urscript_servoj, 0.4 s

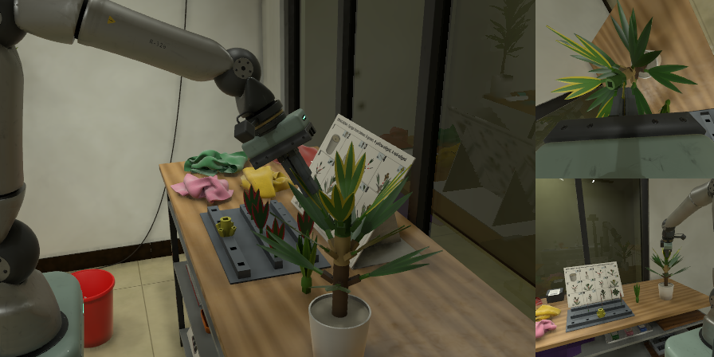R joints 6 3 1 110 -22 40 -50, 542 -96 340, 45 -27 -85, -72 44 -53, 2. Torso joints 505. Base. Camera 230 -918 703, 26 89 -37, 96 -29 -2
servoj([0.1029, 0.0474, 0.0181, 1.9189, -0.3754, 0.7006, -0.8774])
rq_move(251)
set_torso([0.505])
set_base([0.000, 0.000, 0.0000])

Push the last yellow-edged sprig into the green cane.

servoj([0.1021, 0.0502, 0.0177, 1.9191, -0.3812, 0.7016, -0.8745])
rq_move(195)
